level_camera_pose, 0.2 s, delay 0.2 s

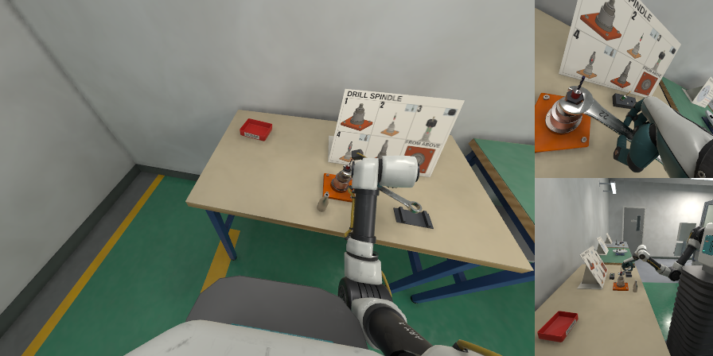R 366 527 386, 2 100 3, 67 -4 74, 9, tips 17 30 107, 18 62 108, 6 45 63, -10 43 56, -22 41 51. Base. Camera 628, 0 78 63, 100 0 0
R591632347502600503567496574009t500500500i500500500m500500500r500500500l500500500 B500500500

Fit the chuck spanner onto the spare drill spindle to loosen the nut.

R596632354501600504543496590000t500507496i502491495m500499500l500500501
